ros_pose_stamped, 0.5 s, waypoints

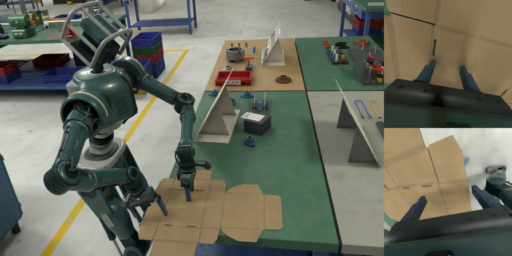R 278 -279 26, 35 1 -94, -94 -3 -35, 110. L 393 -110 15, 0 0 -100, 4 -100 0, 59. Base. Camera 748 -1329 986, -23 86 -46, 97 21 -8
right_pose: {position: {x: 0.2781, y: -0.2793, z: 0.0260}, orientation: {x: -0.708, y: 0.684, z: -0.123, w: 0.126}}
right_gripper: {position: 0.1100}
left_pose: {position: {x: 0.3932, y: -0.1101, z: 0.0149}, orientation: {x: -1.000, y: -0.019, z: -0.001, w: 0.000}}
left_gripper: {position: 0.0590}
base: {forward: 0.0000, left: 0.0000, turn_left: 0.000}

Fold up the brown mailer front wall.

right_pose: {position: {x: 0.2851, y: -0.2793, z: 0.0074}, orientation: {x: -0.709, y: 0.684, z: -0.122, w: 0.125}}
left_pose: {position: {x: 0.3939, y: -0.1094, z: 0.0070}, orientation: {x: -1.000, y: -0.018, z: 0.000, w: 0.000}}
left_gripper: {position: 0.0596}
base: {forward: 0.0001, left: -0.0003, turn_left: 0.000}
